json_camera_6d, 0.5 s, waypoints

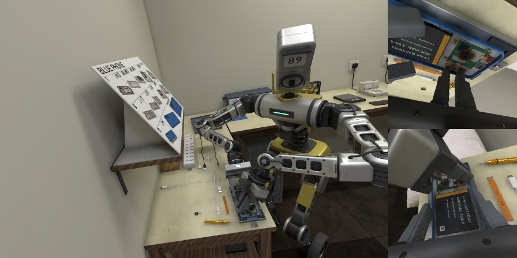R 203 261 764, 12 84 -52, -99 16 4, 68. L 177 295 707, -38 89 26, 23 36 -90, 10. Base. Camera 612, -17 -90 -41
{"right": {"position": [0.203, 0.261, 0.764], "rotation": [-0.123, -0.512, -0.850, -0.986, 0.163, 0.044], "gripper": 0.068}, "left": {"position": [0.177, 0.295, 0.707], "rotation": [0.894, 0.285, 0.346, 0.234, 0.361, -0.903], "gripper": 0.010}, "base": [0.000, 0.000, 0.000]}

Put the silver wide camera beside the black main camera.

{"right": {"position": [0.203, 0.264, 0.767], "rotation": [-0.123, -0.501, -0.857, -0.985, 0.164, 0.046], "gripper": 0.068}, "left": {"position": [0.177, 0.293, 0.706], "rotation": [0.895, 0.283, 0.346, 0.234, 0.362, -0.902], "gripper": 0.009}, "base": [0.000, 0.000, 0.000]}
